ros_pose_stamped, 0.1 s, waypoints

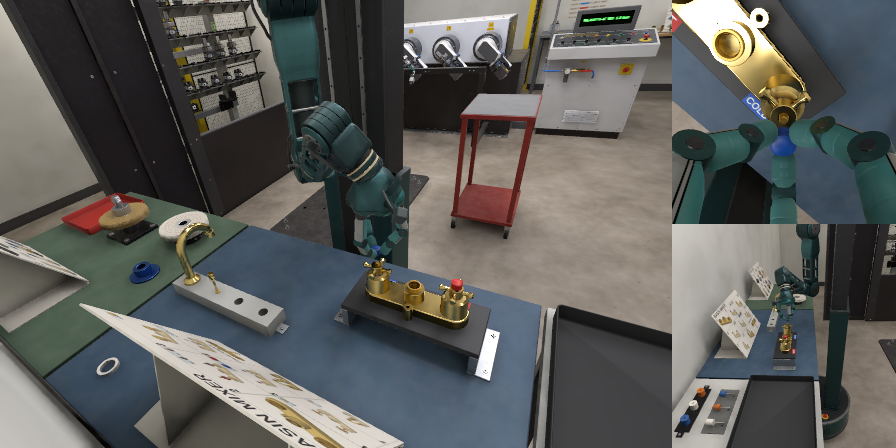R 168 222 185, 1 0 -100, 47 -88 1, 14, tips 0 -14 152, 12 7 152, -15 9 152. Base. Camera 584 503 568, -62 -56 -54, -62 78 -10
pose: {position: {x: 0.1676, y: 0.2217, z: 0.1848}, orientation: {x: 0.971, y: 0.241, z: 0.004, w: 0.003}}
gripper: {position: 0.0137}
thumb: {thumb_x: 0.0000, thumb_y: -0.0143, thumb_z: 0.1519}
index: {index_x: 0.0117, index_y: 0.0068, index_z: 0.1520}
middle: {middle_x: -0.0153, middle_y: 0.0088, middle_z: 0.1521}
base: {forward: 0.0000, left: 0.0000, turn_left: 0.000}

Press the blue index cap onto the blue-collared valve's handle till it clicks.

pose: {position: {x: 0.1675, y: 0.2217, z: 0.1767}, orientation: {x: 0.969, y: 0.245, z: 0.002, w: -0.001}}
gripper: {position: 0.0001}
thumb: {thumb_x: 0.0000, thumb_y: -0.0071, thumb_z: 0.1484}
index: {index_x: 0.0016, index_y: 0.0013, index_z: 0.1467}
middle: {middle_x: -0.0052, middle_y: 0.0033, middle_z: 0.1472}
base: {forward: -0.0002, left: 0.0000, turn_left: -0.001}
